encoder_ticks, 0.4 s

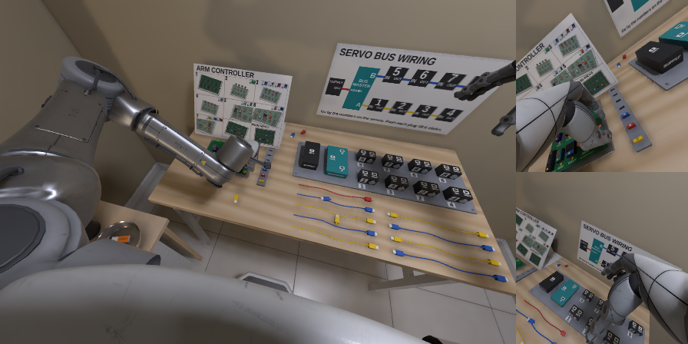R joints 55 94 -44 97 -71 58 -166, 584 -367 389, -5 29 -95, 99 17 0, 104, tips 9 -10 133, 25 112 135, 6 113 135, -11 113 131. L joints 72 54 -109 128 15 -74 119, 553 143 72, 6 0 -100, -100 -4 -6, 14, tips 15 -29 134, 17 -72 135, 7 -47 77, -11 -44 69. Torso joints 757. Base. Head 14 54. Camera 126 16 646, 56 15 -82, 25 -97 0
2678,3115,1552,3154,1242,2710,156,104,9,-10,133,25,112,135,6,113,135,-11,113,131,2871,2659,802,3502,2219,1211,3397,14,15,-29,134,17,-72,135,7,-47,77,-11,-44,69,757,0,0,2048,2211,2667

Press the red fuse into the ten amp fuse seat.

2679,3116,1552,3155,1242,2711,157,104,9,-10,133,25,112,135,7,113,135,-11,113,131,2876,2599,805,3501,2229,1156,3422,14,16,-30,134,17,-72,135,7,-47,80,-11,-43,70,757,0,0,2048,2212,2666
